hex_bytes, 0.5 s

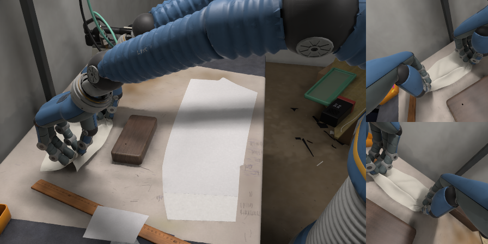R -253 669 959, -2 100 -2, -99 -2 11, 1, tips 27 61 199, 37 89 200, 7 85 200, -22 91 193. L -282 631 738, 0 100 6, 96 1 -28, 0, tips 27 -66 195, 37 -86 198, 8 -90 198, -22 -87 193. Camera 1497, 0 60 80, 100 0 0

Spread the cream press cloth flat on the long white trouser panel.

800800800800800800FFF7FD83B7FA8027BD7FE7FE7C87FE800797802800800800800800800FF5800800800800800800800800800800800800
